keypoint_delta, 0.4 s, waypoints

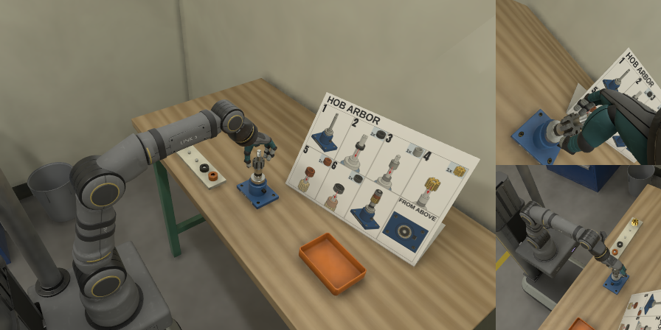R 37 651 784, 0 100 0, 82 0 57, 49, tips 13 8 104, 20 70 105, 6 70 105. Base. Camera 781, 1 65 76, 100 -1 0

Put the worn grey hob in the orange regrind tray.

R500504499510500507492500494t500506500i500495500m500495500
